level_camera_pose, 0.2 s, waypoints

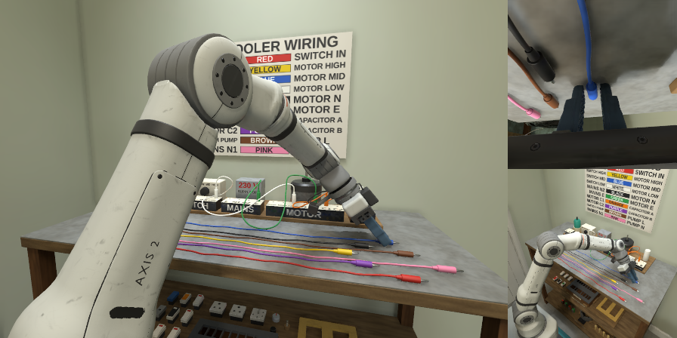R 296 233 549, 62 76 -16, 26 0 97, 17. Camera 248, 0 14 99, 100 0 0
R574558387562576484526500597017

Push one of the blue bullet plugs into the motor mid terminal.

R574558387562577483526500597001
